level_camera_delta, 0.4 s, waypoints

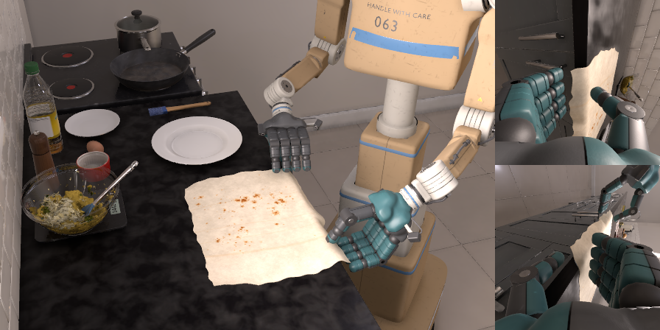R 118 984 1397, 9 47 -88, 3 -88 -47, 52, tips 0 -40 181, 43 37 184, 14 37 184, -14 37 184, -43 37 184. L 232 981 1082, -79 57 -21, -55 -82 -15, 52, tips 0 40 180, 43 -37 183, 14 -37 183, -14 -37 183, -43 -37 183. Camera 981, 0 57 82, 100 0 0

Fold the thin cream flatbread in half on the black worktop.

R510503453501500500501t500500500i500500500m500501500r500500500l500500500 L472503490500495500501t500501500i500500500m500500500r500500500l500500500
